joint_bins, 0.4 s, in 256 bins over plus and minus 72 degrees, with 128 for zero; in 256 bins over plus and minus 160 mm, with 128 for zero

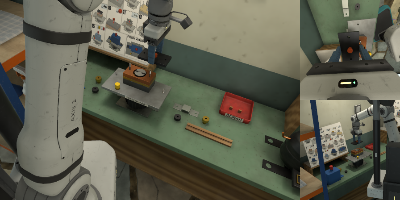R joints -60 15 100 0 65 -90, 304 427 216, 0 0 -100, -49 -87 0, 58. Torso joints 455. Base. Camera 206 -188 648, 11 68 -72, 99 -8 8

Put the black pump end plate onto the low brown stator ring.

122 122 139 128 123 134 110 128 128 128 128
